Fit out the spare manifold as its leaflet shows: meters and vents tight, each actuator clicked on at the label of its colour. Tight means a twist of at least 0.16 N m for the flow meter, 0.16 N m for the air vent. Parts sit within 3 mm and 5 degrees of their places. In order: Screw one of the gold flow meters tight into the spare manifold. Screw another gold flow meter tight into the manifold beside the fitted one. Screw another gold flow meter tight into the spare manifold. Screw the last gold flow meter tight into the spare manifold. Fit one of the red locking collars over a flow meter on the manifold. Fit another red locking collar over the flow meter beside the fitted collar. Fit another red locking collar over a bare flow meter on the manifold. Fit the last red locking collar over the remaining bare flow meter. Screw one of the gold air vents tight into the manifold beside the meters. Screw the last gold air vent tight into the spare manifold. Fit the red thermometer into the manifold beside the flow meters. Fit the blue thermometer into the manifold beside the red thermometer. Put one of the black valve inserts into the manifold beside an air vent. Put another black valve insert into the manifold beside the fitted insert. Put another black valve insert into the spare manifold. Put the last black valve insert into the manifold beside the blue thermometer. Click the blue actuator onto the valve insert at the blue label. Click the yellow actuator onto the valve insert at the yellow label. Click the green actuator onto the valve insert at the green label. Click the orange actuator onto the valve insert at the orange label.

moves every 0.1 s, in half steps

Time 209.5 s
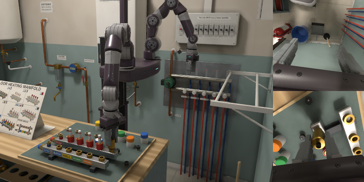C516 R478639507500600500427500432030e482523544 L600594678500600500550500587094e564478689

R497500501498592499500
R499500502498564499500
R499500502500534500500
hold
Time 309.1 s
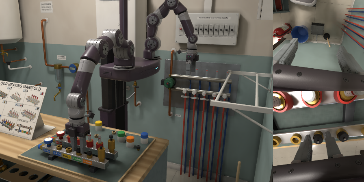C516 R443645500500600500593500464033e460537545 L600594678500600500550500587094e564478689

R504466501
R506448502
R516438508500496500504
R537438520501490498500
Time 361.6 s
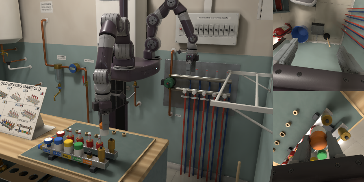C516 R468621509501600501540500408038e476510552 L600594679500600500550500587094e564478689

R422516418499526502500
R443538440497518501500
R465548461497512501500
R483546483
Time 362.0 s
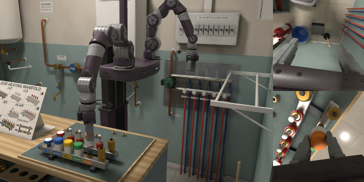C516 R456628495501600501528501404038e469524545 L600594678500600500550500587094e564478689

R494534493
R500522500
R503510503
R501504503
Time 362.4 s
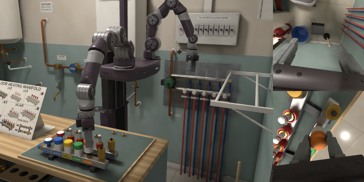C516 R455634494500600500527500404038e468529543 L600594679500600500550500587094e564478689

Re502512511
R499498502e503512510 Le502500501
hold
hold
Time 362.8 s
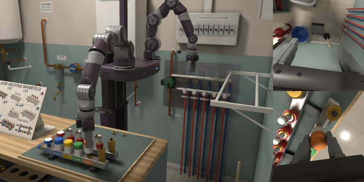C516 R455634494500600500527500404038e469530545 L600594678500600500550500587094e564478689

hold
R499502502
R499506502
R501510503
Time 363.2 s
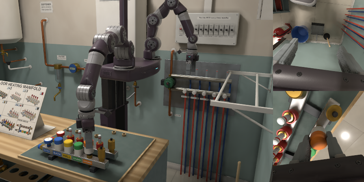C516 R455635494500600500527500404038e469531544 L600594678500600500550500587094e564478689

R501512503
R499512502
R500512500
R500506500
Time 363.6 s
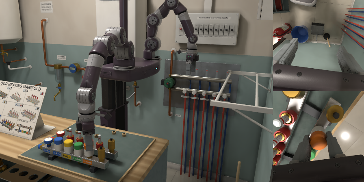C516 R455637494500600500527500404038e468534544 L600594679500600500550500587094e564478689

R501506503
hold
hold
R500502504
R500500504
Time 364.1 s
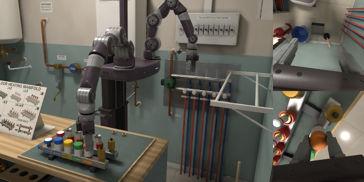C516 R455638494500600500527500404038e468534544 L600594679500600500550500587094e564478689

hold
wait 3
R500502504
R502504505
R502506505
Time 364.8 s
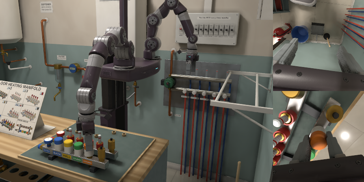C516 R455637494500600500527500404038e469533544 L600594679500600500550500587094e564478689

R500508504
hold
hold
R500504504
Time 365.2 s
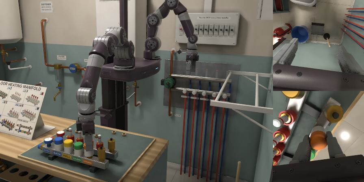C516 R455638494500600500527500404038e468534544 L600594679500600500550500587094e564478689

R502500505
hold
hold
hold
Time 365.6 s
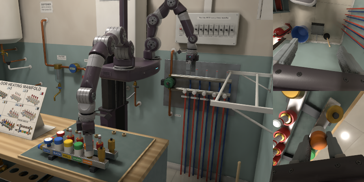C516 R455637494500600500527500404038e469533544 L600594678500600500550500587094e564478689

hold
R500502504
R499502502
R499502502
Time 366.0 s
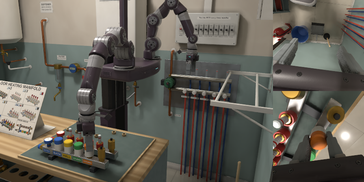C516 R455638494500600500527500404038e469534544 L600594678500600500550500587094e564478689

hold
R501500503
hold
hold
hold
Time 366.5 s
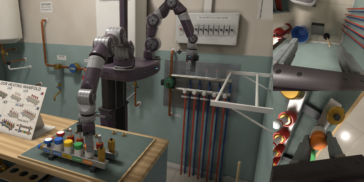C516 R455639494500600500527500404038e469534544 L600594678500600500550500587094e564478689

R499504502
R499510502
R499510502
R499506502
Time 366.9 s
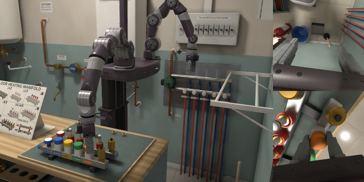C516 R455641494500600500527500404038e469536543 L600594679500600500550500587094e564478689

hold
hold
hold
R499504504500500500514
hold
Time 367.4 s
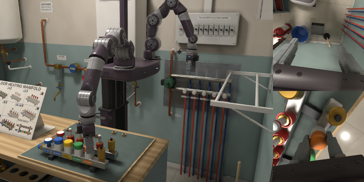C516 R455641494500600500527500404044e468536543 L600594679500600500550500587094e564478689

hold
hold
R501488503
R501472503
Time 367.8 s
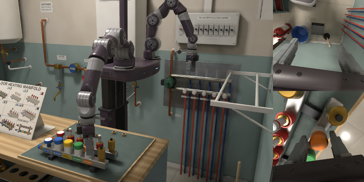C516 R455641494500600500527500404052e468536543 L600594678500600500550500587094e564478689

R499458502
R498446499
R500426500500500500508
R501400503
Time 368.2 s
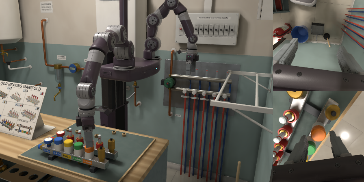C516 R455630494500600500527500404058e469527545 L600594678500600500550500587094e564478689

R501388503500500500511
R501392503
R499404502500500500508
R497420503
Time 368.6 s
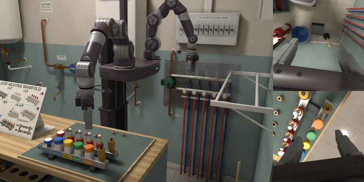C516 R455609494500600499527499404077e470512550 L600594679500600500550500587094e564478689

R497434503503500499509e500462511
R499448504e500466504 Le500500500
R501462503502500501508
R503478503
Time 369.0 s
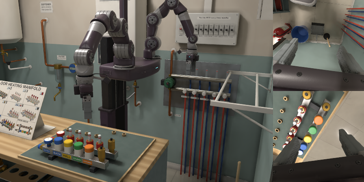C516 R455598494500600500527500404094e471505552 L600594678500600500550500587094e564478689

R502484501500500500500
hold
hold
hold
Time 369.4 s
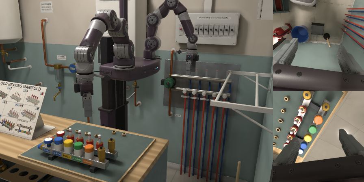C516 R455596494500600500527500404094e471505552 L600594679500600500550500587094e564478689

hold
hold
hold
hold
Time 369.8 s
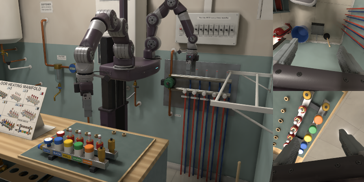C516 R455596494500600500527500404094e471505552 L600594679500600500550500587094e564478689

hold
hold
hold
hold
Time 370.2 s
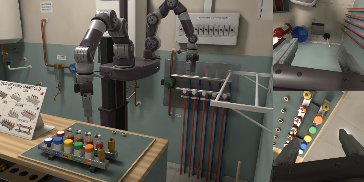C516 R455596494500600500527500404094e471505552 L600594679500600500550500587094e564478689

done
